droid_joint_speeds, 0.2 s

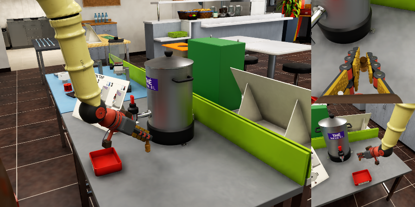R joints -7 27 59 85 0 -41 0, 680 81 105, 77 10 -63, 13 -99 0, 13. Torso joints 316. Base. Camera 125 -663 583, 59 72 -35, 76 -65 -4

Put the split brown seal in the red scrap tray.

[0.01, -0.03, -0.01, 0.02, -0.01, 0.03, 0.00, 1.00, 0.000, 0.000, 0.000, 0.00]
